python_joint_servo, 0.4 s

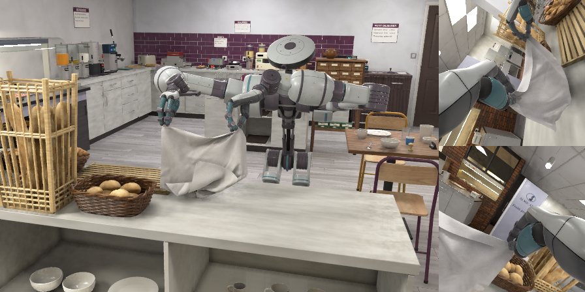R joints -11 105 45 114 48 -38 62, 787 -427 1224, 54 1 -84, 84 0 54, 0, tips 21 55 150, 30 67 153, 6 68 152. L joints 128 26 -85 104 55 -56 25, 787 -138 1223, 54 1 -84, -48 83 -29, 0, tips 20 -52 152, 30 -69 155, 6 -66 154. Torso joints 438. Camera 2397 190 1599, -94 -23 -27, -24 97 1
right.servo_j([-0.193, 1.830, 0.781, 1.985, 0.830, -0.669, 1.080])
right.gripper.move(0.000)
right.move_thumb(0.021, 0.055, 0.150)
right.move_index(0.030, 0.067, 0.153)
right.move_middle(0.006, 0.068, 0.152)
left.servo_j([2.232, 0.455, -1.481, 1.812, 0.960, -0.985, 0.440])
left.gripper.move(0.000)
left.move_thumb(0.020, -0.052, 0.152)
left.move_index(0.030, -0.069, 0.155)
left.move_middle(0.006, -0.066, 0.154)
torso.move(0.438)

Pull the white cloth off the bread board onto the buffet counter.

right.servo_j([-0.146, 2.040, 0.841, 1.825, 1.195, -0.759, 0.909])
right.move_thumb(0.023, 0.062, 0.147)
right.move_index(0.029, 0.060, 0.150)
right.move_middle(0.006, 0.067, 0.152)
left.servo_j([2.318, 0.462, -1.412, 1.635, 1.243, -1.035, 0.265])
left.move_thumb(0.023, -0.067, 0.147)
left.move_index(0.030, -0.056, 0.150)
left.move_middle(0.006, -0.062, 0.152)
